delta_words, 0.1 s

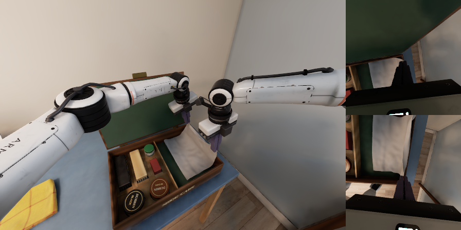R 174 388 315, 15 99 8, 87 -17 46, 2. L 77 389 501, 21 94 28, 85 -32 42, 2. Base. Head 5 35. Camera 526, 0 57 82, 100 0 0

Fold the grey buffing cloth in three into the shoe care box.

R left 28 down 27 near 14 tipaway 0 open 2 L left 24 down 30 near 10 tipnear 6 tipleft 2 close 2 E499500
